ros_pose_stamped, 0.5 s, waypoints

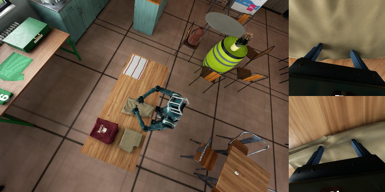R 530 3 803, 0 0 -100, -100 -1 0, 90. L 532 197 803, 0 0 -100, -100 -2 0, 90. Base. Camera 500 635 2724, 0 -37 -93, -92 -37 15
right_pose: {position: {x: 0.5303, y: 0.0028, z: 0.8034}, orientation: {x: 0.710, y: -0.705, z: -0.002, w: 0.001}}
right_gripper: {position: 0.0902}
left_pose: {position: {x: 0.5322, y: 0.1971, z: 0.8033}, orientation: {x: 0.713, y: -0.701, z: -0.001, w: 0.001}}
left_gripper: {position: 0.0899}
base: {forward: 0.0000, left: 0.0000, turn_left: 0.000}

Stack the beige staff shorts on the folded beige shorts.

right_pose: {position: {x: 0.5305, y: 0.0027, z: 0.7939}, orientation: {x: 0.710, y: -0.704, z: -0.002, w: 0.002}}
left_pose: {position: {x: 0.5322, y: 0.1972, z: 0.7925}, orientation: {x: 0.713, y: -0.701, z: -0.001, w: 0.001}}
base: {forward: 0.0000, left: -0.0002, turn_left: 0.000}
